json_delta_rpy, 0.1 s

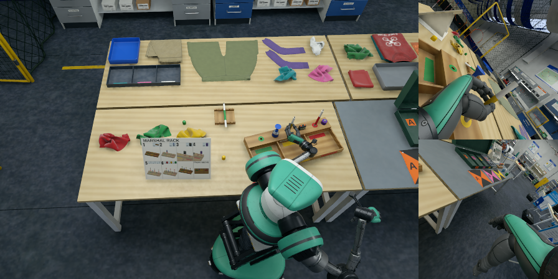R 451 -168 256, 0 0 -100, 100 0 0, 96, tips 15 -12 123, 21 106 124, 4 106 125, -13 107 122, -28 104 102. L 426 530 139, 26 97 4, 97 -25 -6, 7, tips 16 -35 124, 24 -58 126, 5 -57 125, -10 -43 57, -22 -42 51. Base. Camera -443 -362 1725, 17 51 -84, 95 -31 0

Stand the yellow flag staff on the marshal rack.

{"left": {"position": {"x": -1.2, "y": 0.3, "z": -1.1}, "grip": 0.00, "thumb": {"thumb_x": 0.0, "thumb_y": 3.1, "thumb_z": 2.0}, "index": {"index_x": 0.3, "index_y": -1.4, "index_z": 2.1}, "middle": {"middle_x": -0.2, "middle_y": -1.2, "middle_z": 1.9}}}
